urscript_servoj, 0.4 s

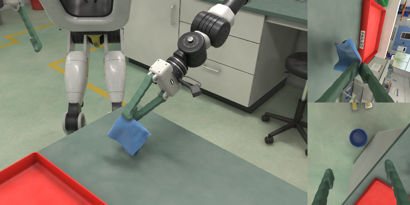R joints 145 17 -101 96 -84 23 168, 557 -122 1065, 0 0 -100, 0 100 0, 124. L joints 109 54 -101 99 -12 3 -13, 707 194 934, 53 -69 -50, 31 -39 87, 3. Torso joints 411. Camera 1388 230 1408, -84 3 -54, 3 100 0
servoj([2.5350, 0.3009, -1.7650, 1.6839, -1.4641, 0.4012, 2.9344]) # right
rq_move(0) # right
servoj([1.9020, 0.9424, -1.7654, 1.7195, -0.2011, 0.0463, -0.2207]) # left
rq_move(248) # left
set_torso([0.411])

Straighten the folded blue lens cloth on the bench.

servoj([2.5343, 0.3019, -1.7649, 1.6847, -1.4634, 0.4006, 2.9347]) # right
servoj([1.9193, 0.9107, -1.7662, 1.7026, -0.2117, 0.0362, -0.2003]) # left
rq_move(245) # left
